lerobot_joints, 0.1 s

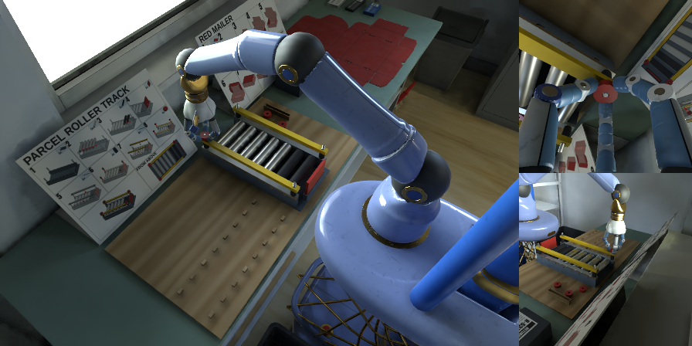R joints -8 51 -8 69 7 60 -4, 640 29 118, -1 -1 -100, 100 5 -1, 22, tips 0 -18 146, 17 9 145, -17 10 145. Torso joints 519. Base. Camera 78 549 900, 35 -50 -79, -82 -57 0
{"j1.pos": -7.6, "j2.pos": 51.4, "j3.pos": -8.3, "j4.pos": 69.4, "j5.pos": 6.9, "j6.pos": 60.1, "j7.pos": -3.7, "grip.pos": 16, "thumb_x.pos": 0.0, "thumb_y.pos": -18.4, "thumb_z.pos": 145.8, "index_x.pos": 16.8, "index_y.pos": 8.9, "index_z.pos": 145.3, "middle_x.pos": -17.2, "middle_y.pos": 10.3, "middle_z.pos": 145.5, "t1.pos": 519.3, "forward.pos": 0.0, "left.pos": 0.0, "turn_left.pos": 0.0}

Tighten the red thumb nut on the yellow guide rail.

{"j1.pos": -11.3, "j2.pos": 52.0, "j3.pos": -14.7, "j4.pos": 69.2, "j5.pos": 12.5, "j6.pos": 60.8, "j7.pos": 22.7, "grip.pos": 5, "thumb_x.pos": 0.0, "thumb_y.pos": -4.4, "thumb_z.pos": 138.8, "index_x.pos": -1.2, "index_y.pos": 1.9, "index_z.pos": 136.3, "middle_x.pos": -0.2, "middle_y.pos": -1.7, "middle_z.pos": 135.5, "t1.pos": 519.4, "forward.pos": 0.0, "left.pos": 0.0, "turn_left.pos": 0.0}
